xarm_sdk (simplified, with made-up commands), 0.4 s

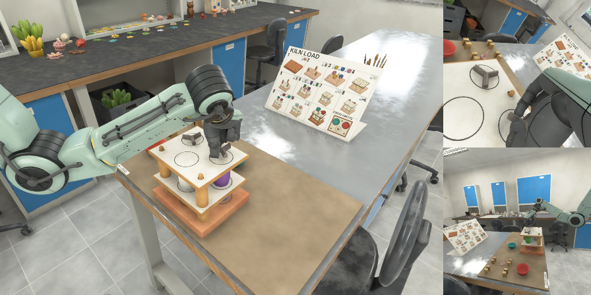R 576 -163 207, 0 -1 -100, 82 57 0, 0, tips 22 42 129, 25 66 131, 8 53 78, -13 51 69. Base. Camera 214 -606 645, 52 61 -60, 77 -64 0
arm.set_servo_cartesian([575.9, -163.5, 207.0, -179.8, 0.2, 124.9])
arm.set_gripper_position(0)
arm.move_thumb(22.3, 42.0, 128.8)
arm.move_index(25.1, 66.4, 131.0)
arm.move_middle(8.1, 53.4, 78.0)
arm.move_ring(-13.2, 51.3, 69.4)
base.move(0.0, 0.0, 0.0)

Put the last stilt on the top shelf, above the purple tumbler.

arm.set_servo_cartesian([574.8, -161.5, 201.5, -180.1, -0.2, 125.7])
arm.move_thumb(23.0, 45.7, 127.4)
arm.move_index(25.6, 62.9, 129.3)
arm.move_ring(-13.2, 51.4, 69.4)
base.move(0.1, 0.0, 0.0)
